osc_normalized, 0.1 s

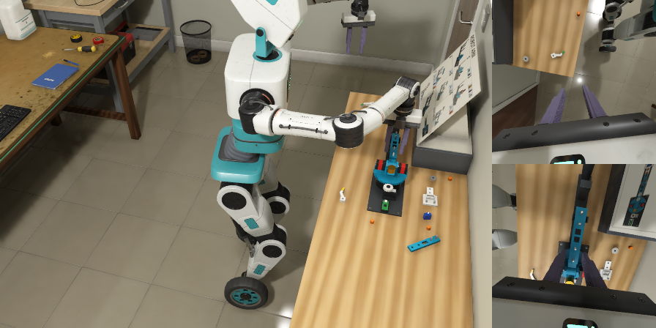R 530 -116 972, 0 0 -100, 99 -16 0, 40. L 401 419 1064, 0 0 -100, -98 -17 0, 44. Base. Camera 218 -1494 2110, -12 74 -67, 99 13 -4

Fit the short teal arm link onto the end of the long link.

[0.012, -0.070, 0.051, 0.000, -0.001, -0.041, 0.38, 0.000, 0.000, 0.000, 0.000, 0.000, 0.000, 0.32, 0.000, 0.000, 0.000]
